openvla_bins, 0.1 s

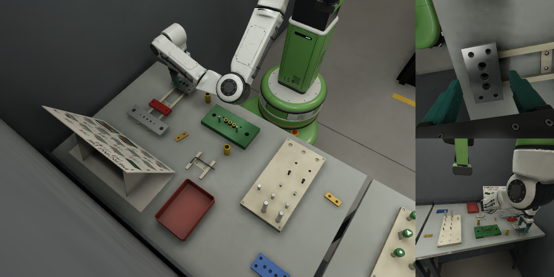R -111 -267 1273, 7 53 84, -61 69 -39, 74. Base. Camera 993, -6 -53 -85

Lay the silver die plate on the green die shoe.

128 128 128 128 128 128 199 128 128 128
